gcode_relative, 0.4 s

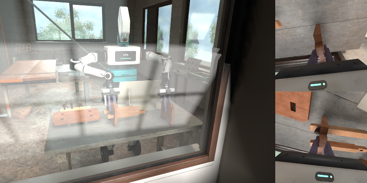R 531 -239 102, 26 -1 -97, -11 99 -4, 20. L 665 165 101, 26 0 -97, 1 100 1, 24. Base. Camera 1807 -562 668, -88 37 -30, 38 93 2

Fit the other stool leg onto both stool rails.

T1 G91 G1 X0.1 Y-0.1 Z2.5 A0.0 B0.0 C0.0 S0.3
T2 G91 G1 X-2.6 Y-1.6 Z5.2 A0.0 B0.0 C0.3 S0.0
